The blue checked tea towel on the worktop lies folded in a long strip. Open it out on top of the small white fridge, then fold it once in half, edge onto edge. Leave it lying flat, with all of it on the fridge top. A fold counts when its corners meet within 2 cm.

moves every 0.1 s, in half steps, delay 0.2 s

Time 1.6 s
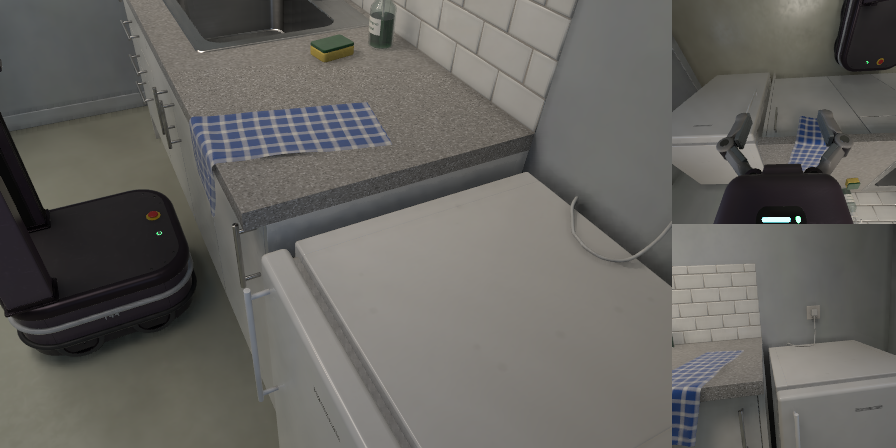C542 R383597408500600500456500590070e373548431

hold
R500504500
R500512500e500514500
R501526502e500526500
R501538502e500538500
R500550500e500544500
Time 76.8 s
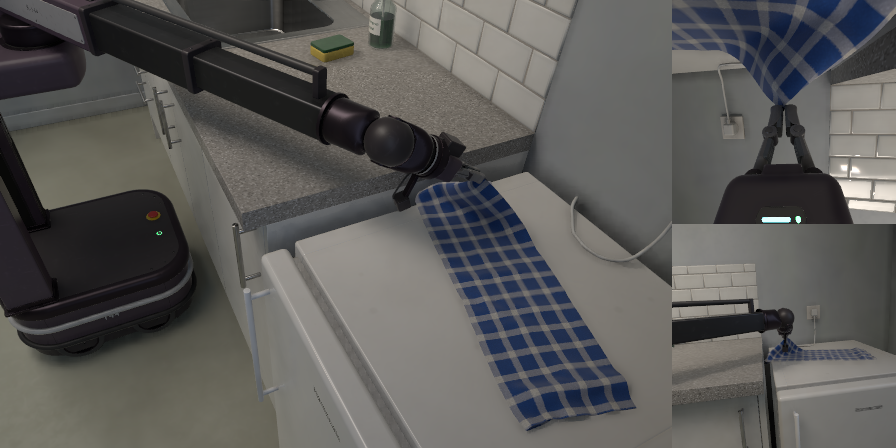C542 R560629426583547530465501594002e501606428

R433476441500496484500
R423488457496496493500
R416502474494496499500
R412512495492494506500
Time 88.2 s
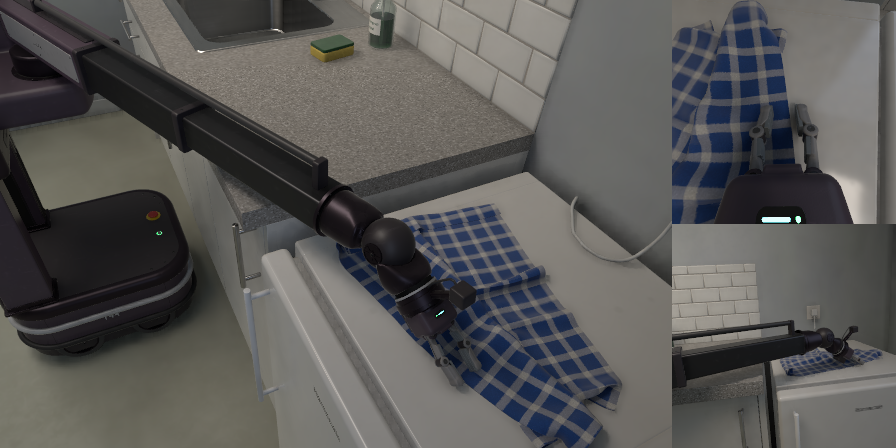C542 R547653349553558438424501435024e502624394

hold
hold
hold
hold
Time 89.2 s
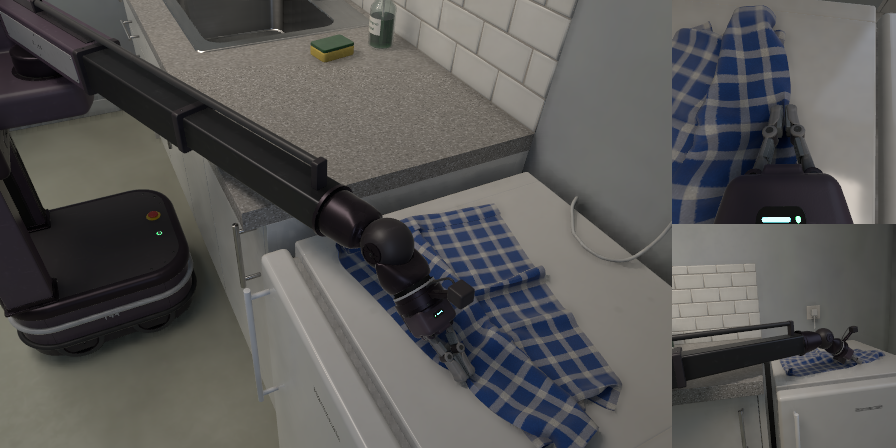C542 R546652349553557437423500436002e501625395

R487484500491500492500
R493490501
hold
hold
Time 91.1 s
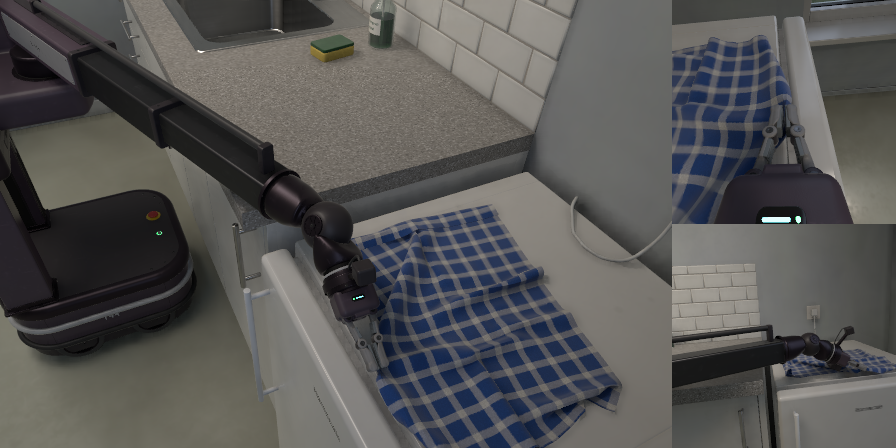C542 R516649347533549419408500462002e481625404

R501506494
hold
hold
R500500500503500500500
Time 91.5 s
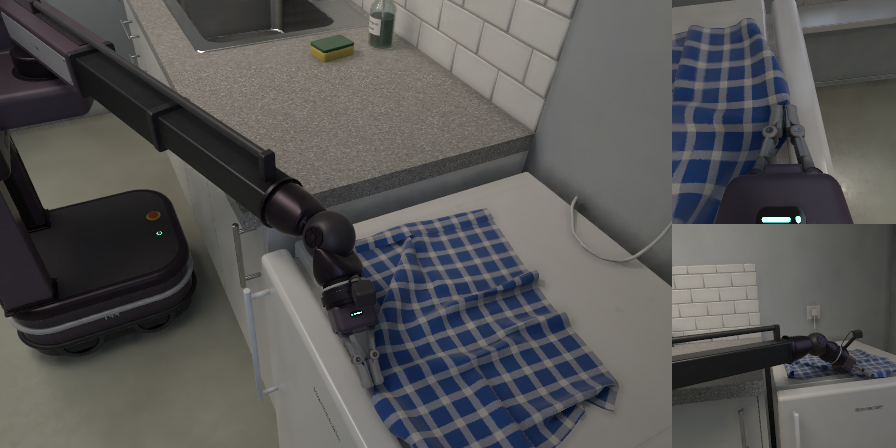C542 R515651344530554422407499464002e482625399

hold
R500498500500500500522
hold
hold
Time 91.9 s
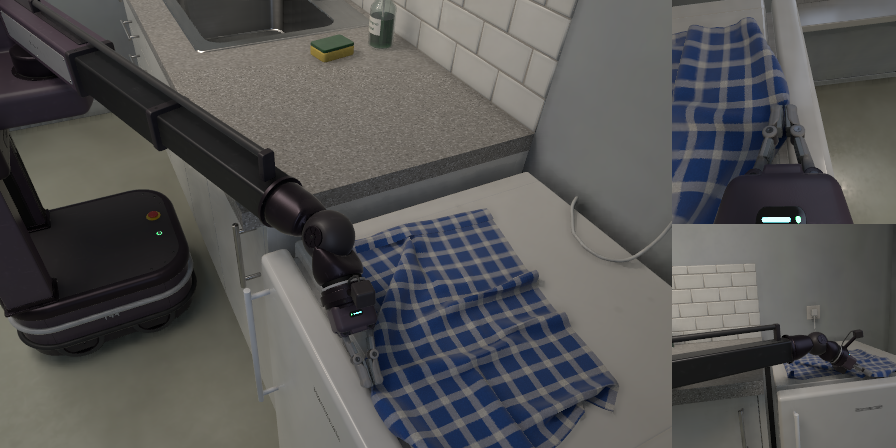C542 R515651344530555422407500464002e482624399

hold
hold
hold
hold
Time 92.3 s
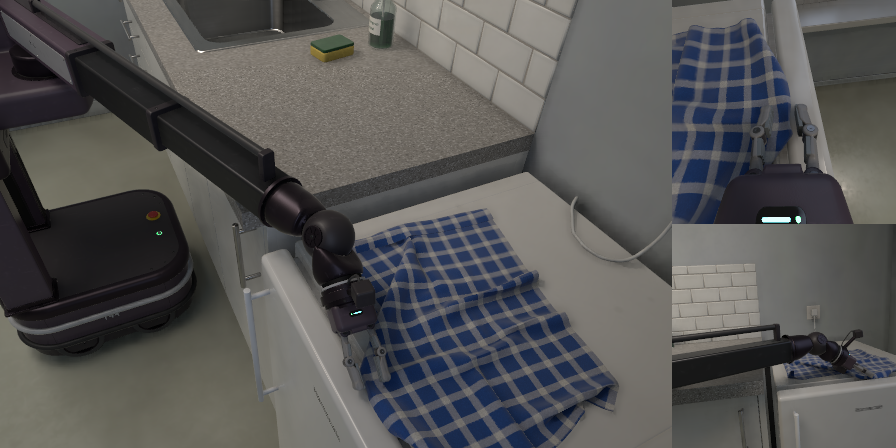C542 R515651344530555422407500464024e482624399

hold
R500496500
R500484500e500484500
R500466500e500468500
R500452500e498456501
R500442500e500454503
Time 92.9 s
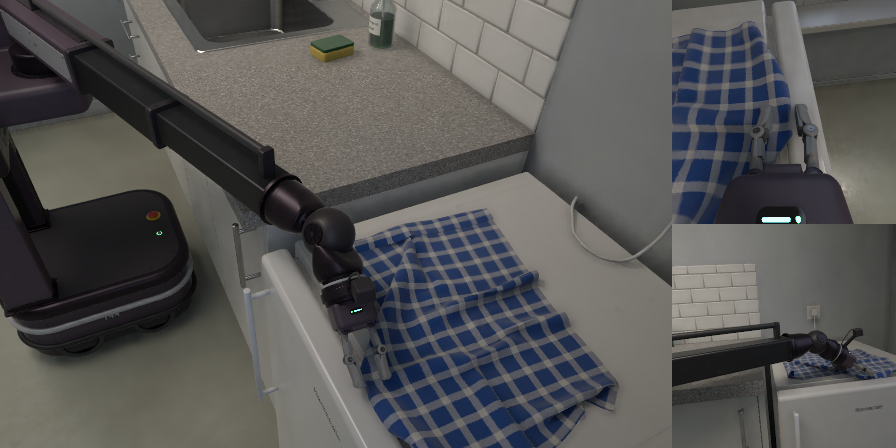C542 R515649344530555422407500464024e482623399

R501442502e498454504
R501446502e500456503
R500452500e500456500
R500462500e502456496
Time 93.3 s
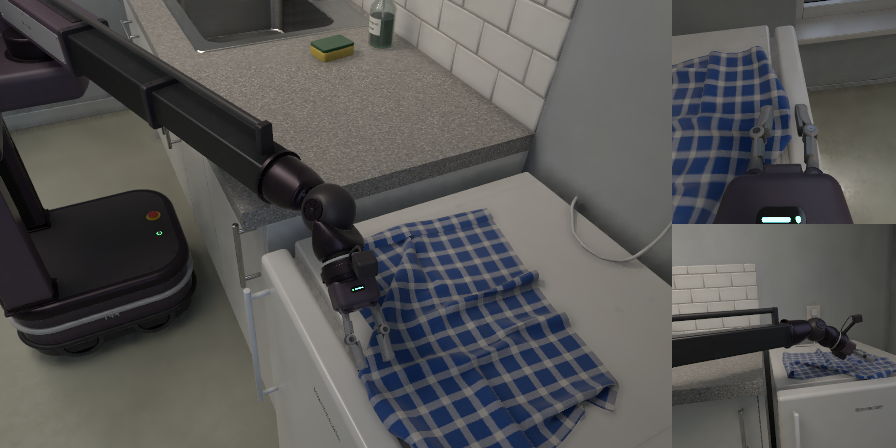C542 R515638345531553421407500464024e482613400

R500478500e500474497
hold
hold
hold
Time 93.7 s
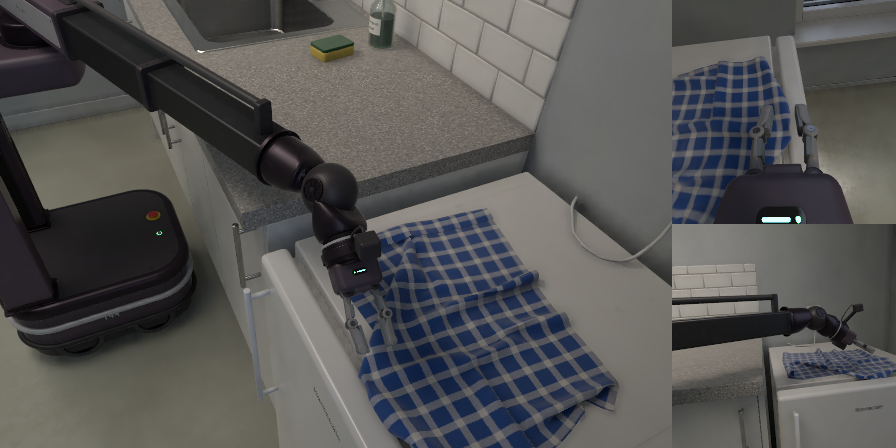C542 R515632345530555422407500464024e482605399

hold
R495504522504500502500
R490510550507500502500
R483516582511500504500
R479520603515500506500
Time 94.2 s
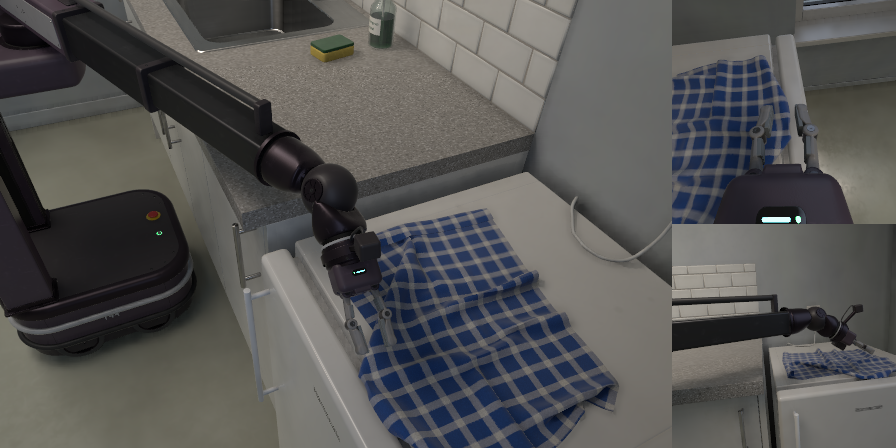C542 R515632346530556423407500464024e482605401

R478524612516500507500
R476524611516500507494
R477524613518500506500
R476522611518500506500
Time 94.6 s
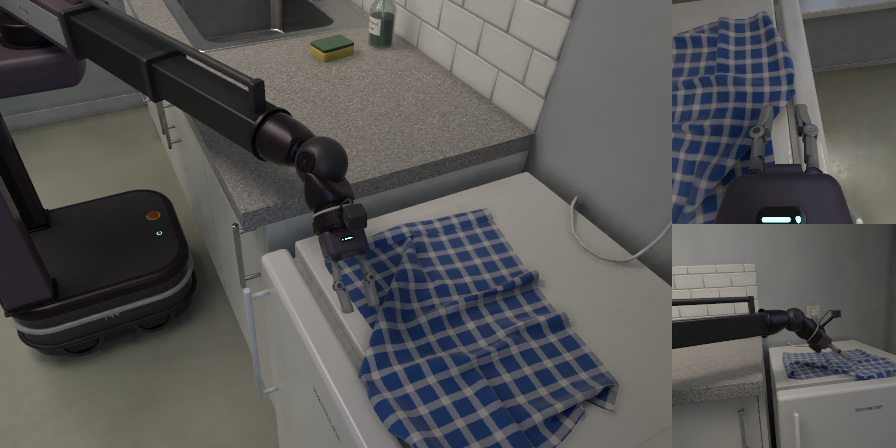C542 R511636366528564428407500464024e478605417

R477522613516500507500
R477520607516500507500
R480516589515500506500
R487512563511500504500
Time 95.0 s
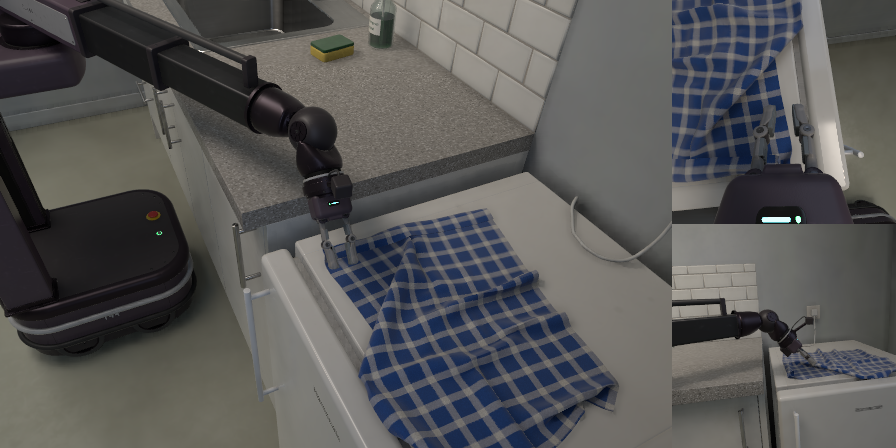C542 R505641390525573437407500463018e473605436

R494506534
hold
hold
R502502499
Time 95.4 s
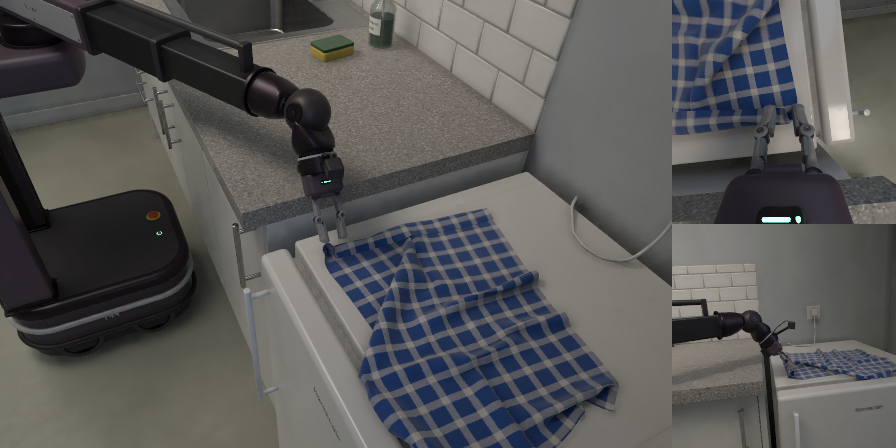C542 R502643405523579443407500463018e471605447

hold
R500500500
R502500499501506502494
R504502499503518503500
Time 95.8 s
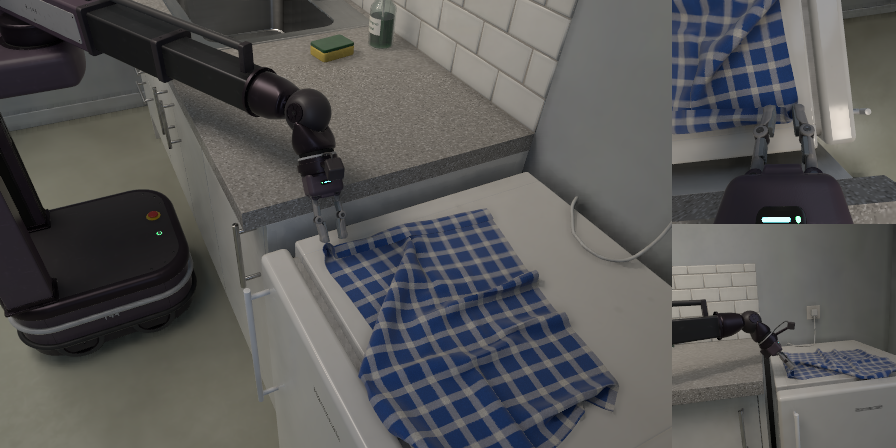C542 R502644405522579443407500463018e471605447

R510504499504534505500
R513504500504548507500
R514504498504558507500
R514502498503562503500
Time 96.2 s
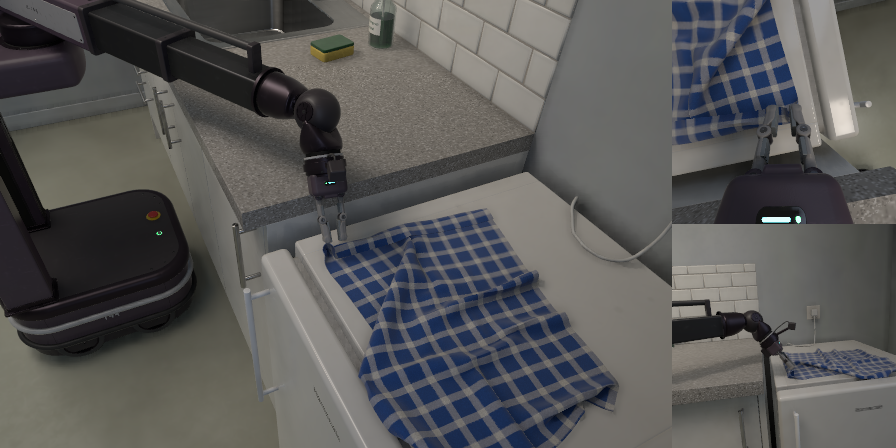C542 R503644405513580441403499476012e476605447

R514502498504566499500
R512504498505568493500
R513508497505570491500
R512514498507568486500
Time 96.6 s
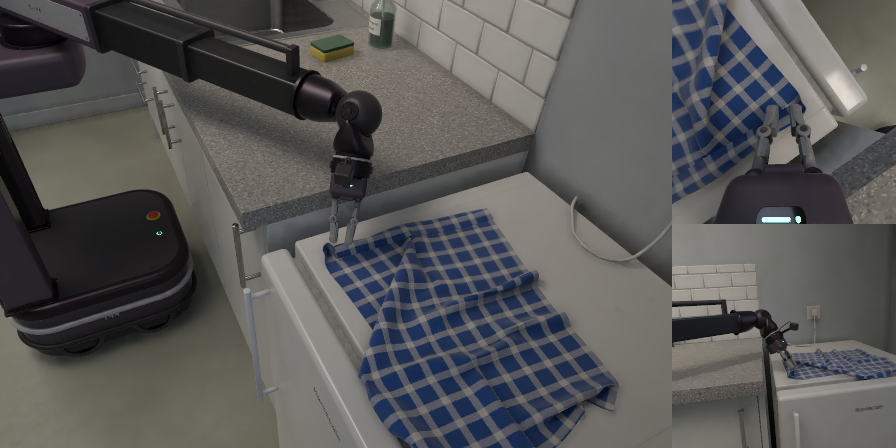C542 R506645405485582444402496520012e492605445

R512514498508568485500
R509514498510568487500
R506508498509562492500
R506506498507548499500
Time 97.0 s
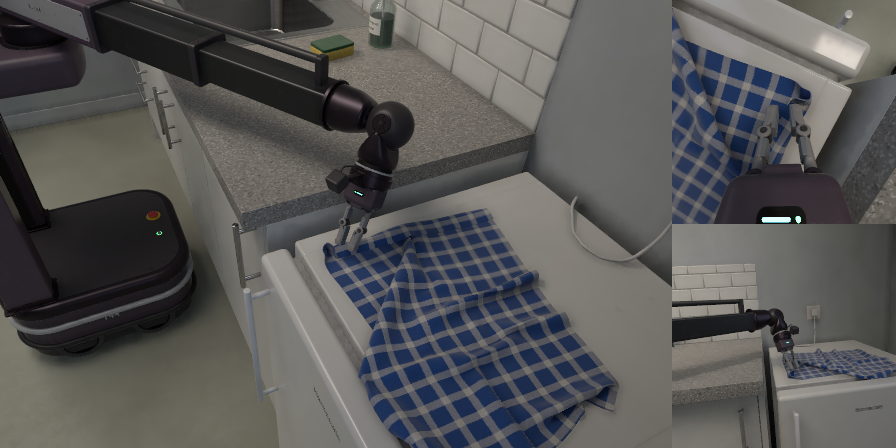C542 R509647404468586461425502566012e503605436

R504502499506530501500
hold
hold
hold
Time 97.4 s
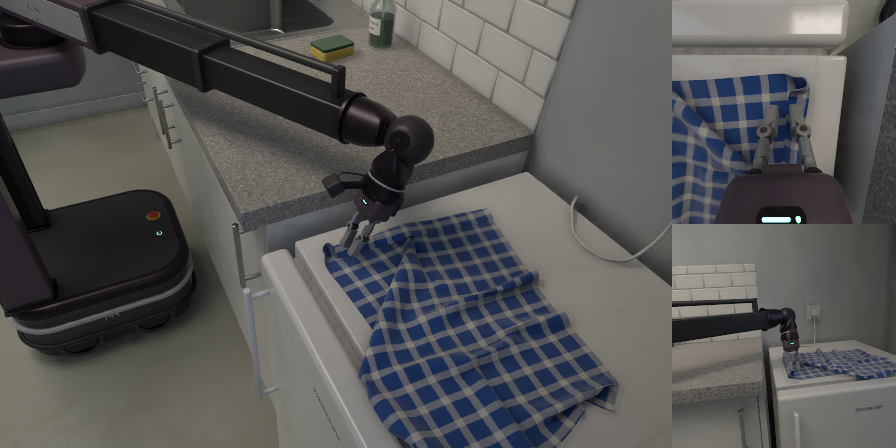C542 R510649404460589479453500588012e508605428

hold
R500504500502500496500
R500508500502500490500
R497512500506500485500
R497514500509500482500
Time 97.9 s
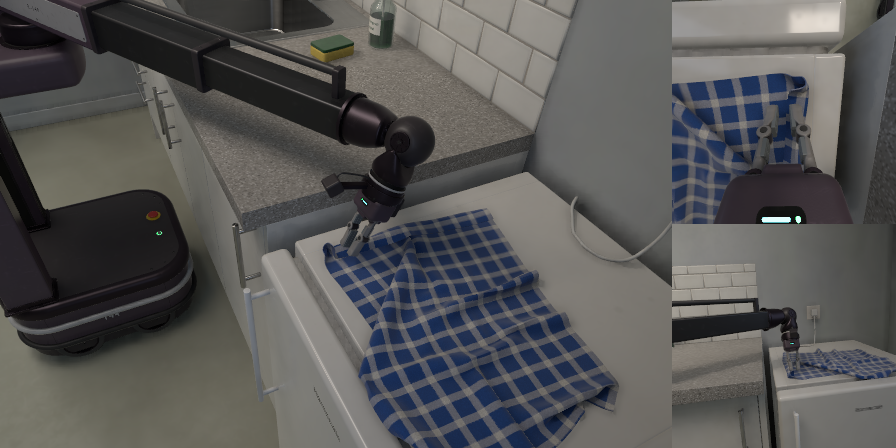C542 R510649404461590480454499589012e508605427

R497514500510500481500
R499512498509500480500
R499508498509500482500
R499504498505500488500
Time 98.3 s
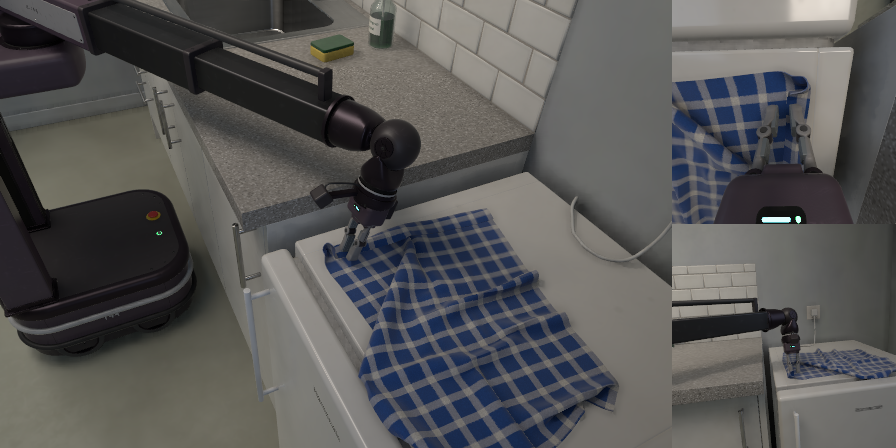C542 R509651404472595485454500589012e502605425

R500502500503500495500
R500502500
hold
hold
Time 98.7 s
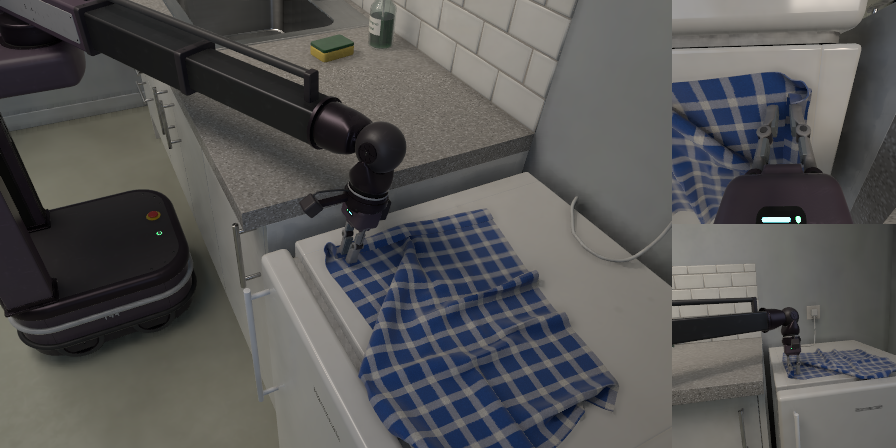C542 R509652404481598490454500589012e498605423

R498502501500500497500
R495504504502500496508
R494504505502500496500
R494504505502500496516
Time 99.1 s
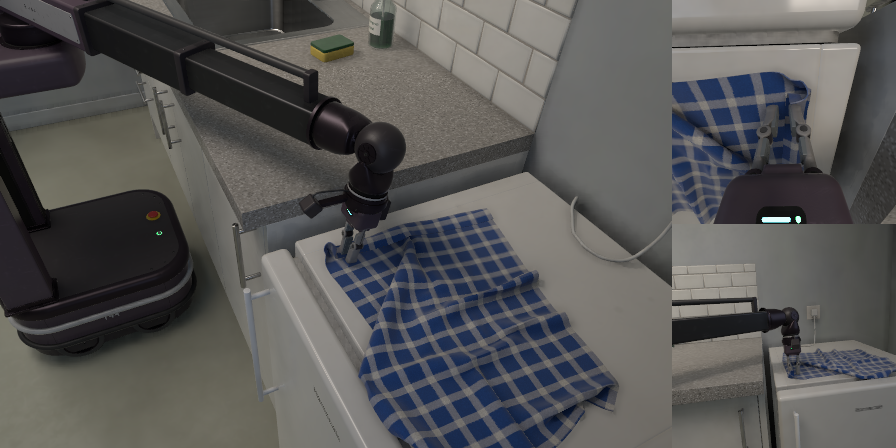C542 R509652404482598490454500589012e498605423

R495504507502500496500
R497504505503500495509
R495504507505500491500
R495504504507500489507
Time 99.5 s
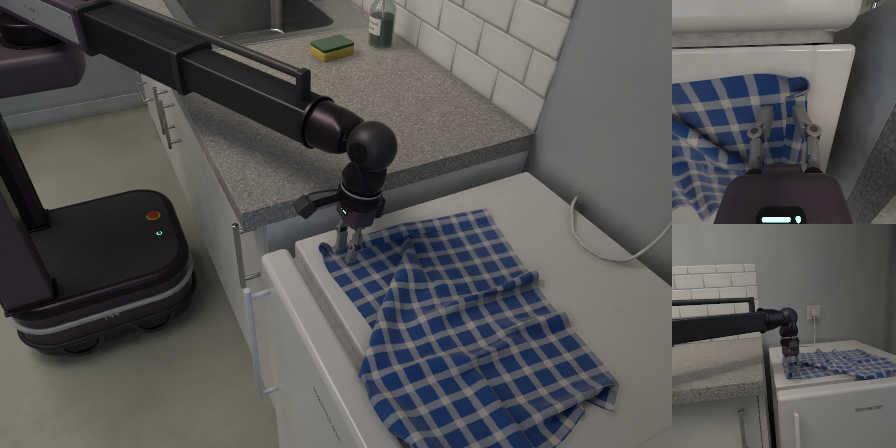C542 R508653405485599492454501589027e495605424

R495504507508498488500
R497504505507498486506
R498502504505500491500
hold
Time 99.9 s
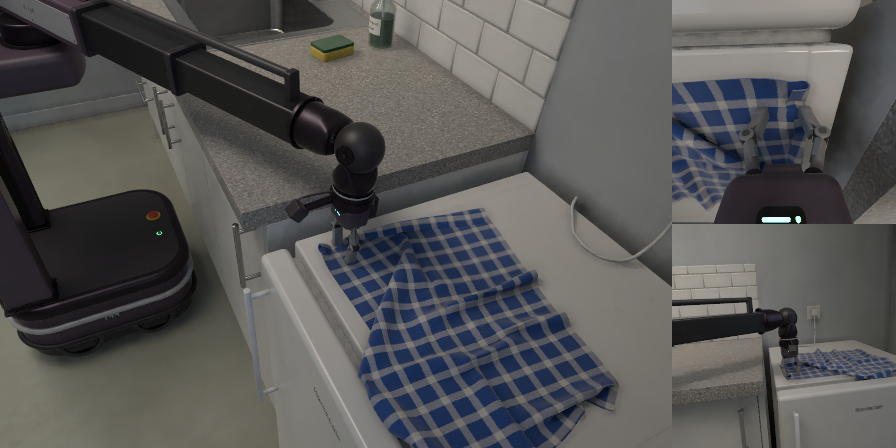C542 R507654406493600496454500589040e490605423

hold
R500500500
hold
hold
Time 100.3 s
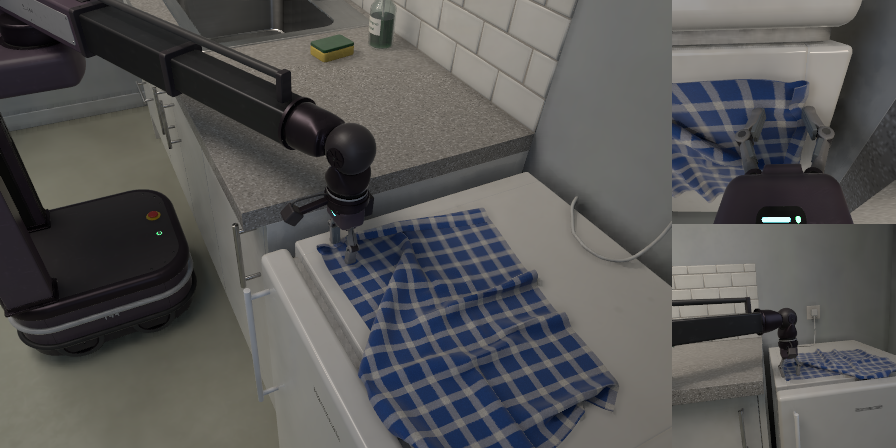C542 R506654407498600498454501589046e488605423

R493500501
R485500504
R474500509501502502500
R465500511500504503500
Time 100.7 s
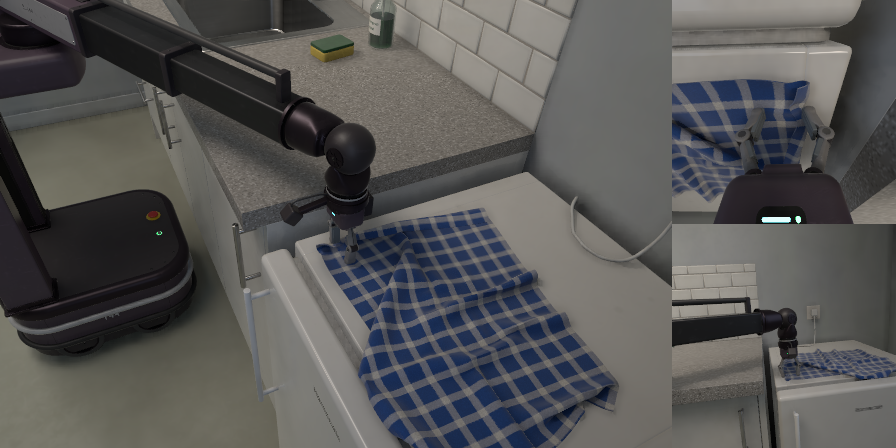C542 R506654407498600498454501589046e487605423

R461500512500504503500
R461500512501504502500
R466500510
R477500506501502502500
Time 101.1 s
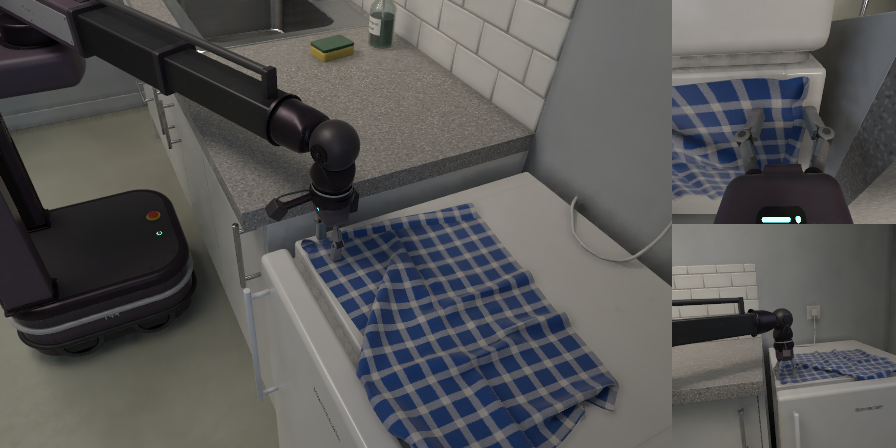C542 R499654409497600498455501590047e481605425

R488500505
hold
hold
hold
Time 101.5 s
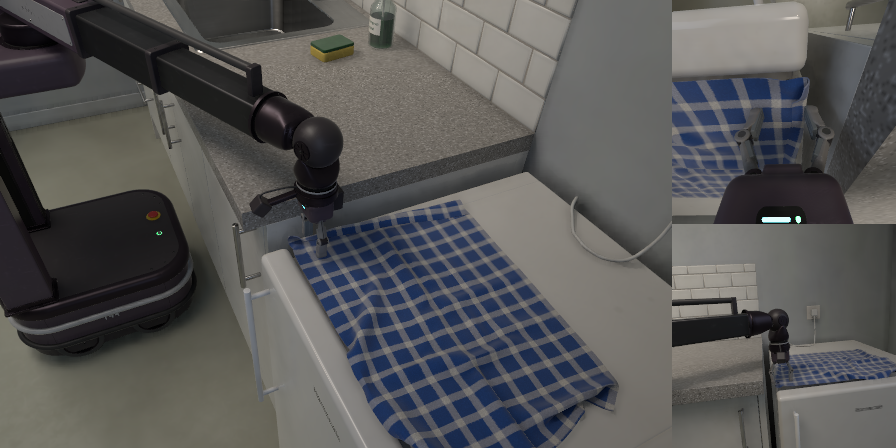C542 R494654411497600498457500590047e476605427

hold
R499500498505500493500
R499500498510500481500
R496496498516500469500
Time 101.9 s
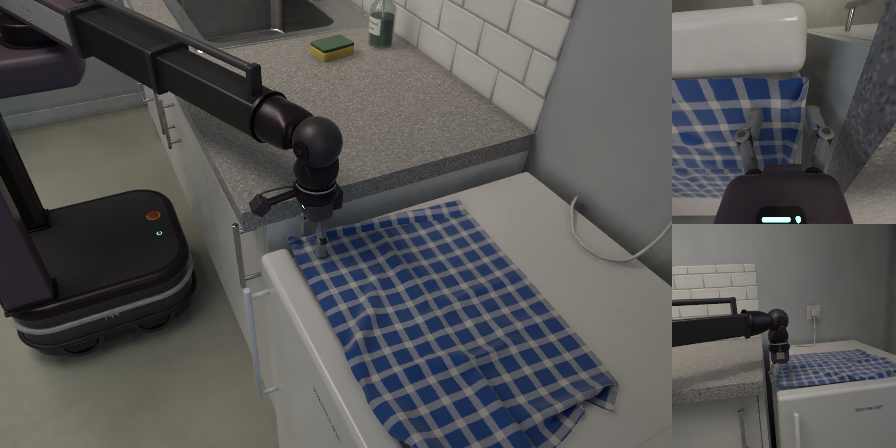C542 R494654411498600499457500590048e476605427

R496490498521500459500
R500482497524500457500
R509474498523500455460
R541470502520500458460
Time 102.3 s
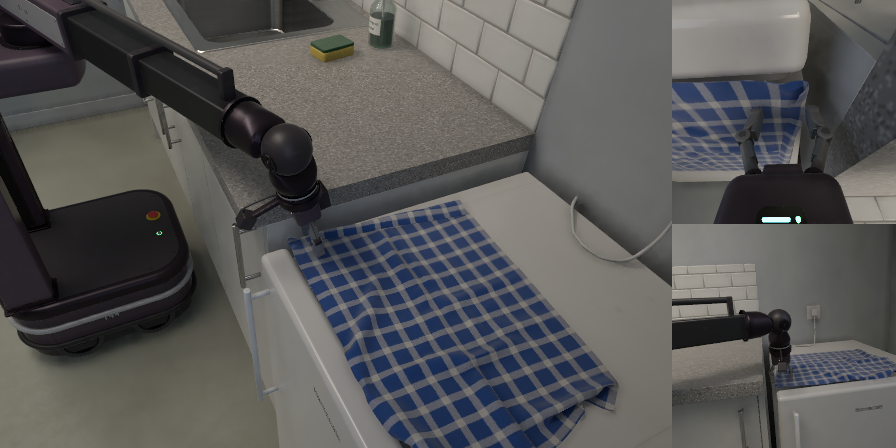C542 R494652411522597511457500590047e466605423

R573468510516500463460
R594476513512500474463
R599484516508500485500
R601492518505500493500
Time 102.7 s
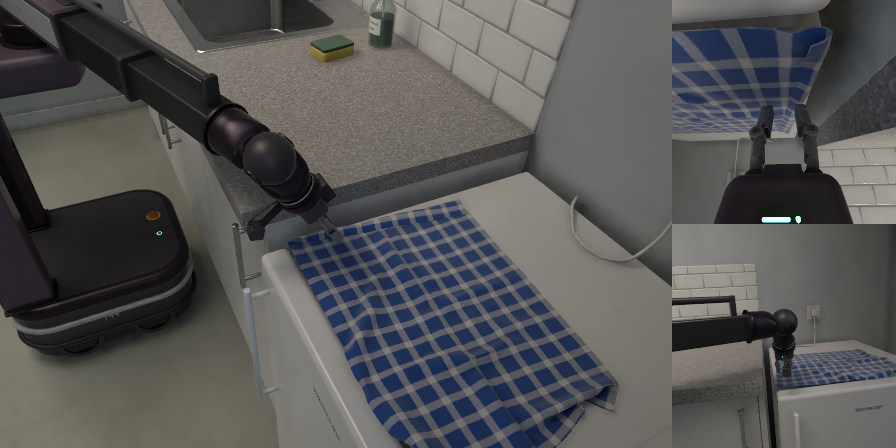C542 R504646412548584523457500590018e461605417

R603498521502500499500
R603504521498500504500
R599506522498500507500
R581508519498500507500
